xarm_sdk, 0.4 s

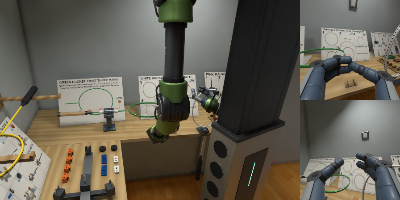R 292 -114 1112, 95 -3 30, -3 -100 0, 29, tips 0 -24 145, 12 22 146, -12 22 146. L 372 -14 951, 82 -57 -1, -57 -82 -4, 0, tips 0 5 128, 12 -5 130, -12 -4 130. Base. Camera -555 660 1561, 79 -45 -42, -49 -87 3
right.set_servo_cartesian([292.3, -114.4, 1112.3, 0.6, -72.8, 177.7])
right.set_gripper_position(194)
right.move_thumb(0.0, -23.6, 145.5)
right.move_index(11.5, 22.3, 146.4)
right.move_middle(-11.5, 22.3, 146.4)
left.set_servo_cartesian([371.7, -13.9, 951.2, -104.0, -87.8, -110.6])
left.set_gripper_position(0)
left.move_thumb(0.0, 4.7, 128.3)
left.move_index(11.5, -4.5, 129.8)
left.move_middle(-11.5, -4.3, 129.9)
base.move(0.0, 0.0, 0.0)

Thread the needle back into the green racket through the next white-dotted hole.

right.set_servo_cartesian([292.4, -114.5, 1112.5, 0.6, -72.8, 177.6])
right.set_gripper_position(193)
right.move_thumb(0.0, -23.6, 145.7)
right.move_index(11.5, 22.1, 146.7)
right.move_middle(-11.5, 22.1, 146.7)
left.set_servo_cartesian([385.3, -18.7, 965.2, -131.2, -67.0, -101.1])
left.move_thumb(0.0, 2.5, 127.2)
left.move_index(11.5, -2.8, 128.6)
left.move_middle(-11.5, -2.6, 128.7)
base.move(-0.1, 0.0, 0.0)
